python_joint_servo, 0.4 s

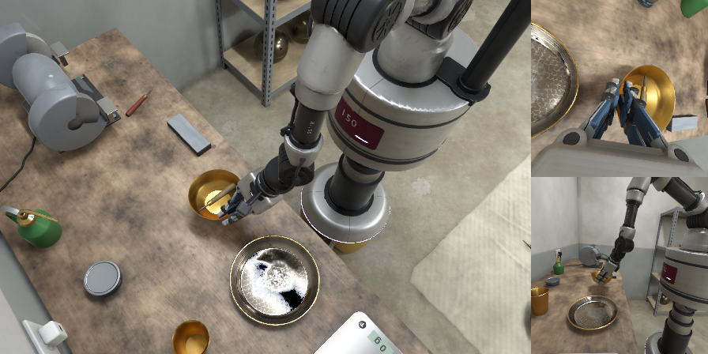R joints -5 57 116 -131 27 -43, 537 -41 93, 44 -31 -84, -10 -95 29, 9. Torso joints 205. Camera 751 290 974, -34 -35 -87, -76 65 3
arm.servo_j([-0.096, 0.999, 2.017, -2.290, 0.480, -0.751])
arm.gripper.move(0.009)
torso.move(0.205)

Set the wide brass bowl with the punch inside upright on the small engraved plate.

arm.servo_j([-0.117, 0.980, 2.023, -2.241, 0.476, -0.784])
arm.gripper.move(0.000)
